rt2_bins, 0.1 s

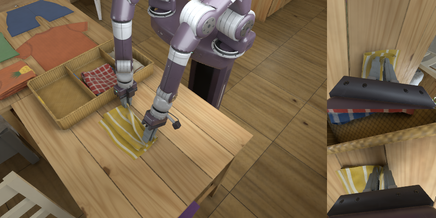R 410 -65 16, 12 0 -99, -99 0 -12, 18. L 466 153 32, 50 0 -87, 87 0 50, 14. Base. Camera 734 536 831, -42 -44 -79, -72 69 -1

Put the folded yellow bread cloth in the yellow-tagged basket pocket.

0 128 128 128 128 128 128 212 128 128 127 128 129 128 231 128 128 128
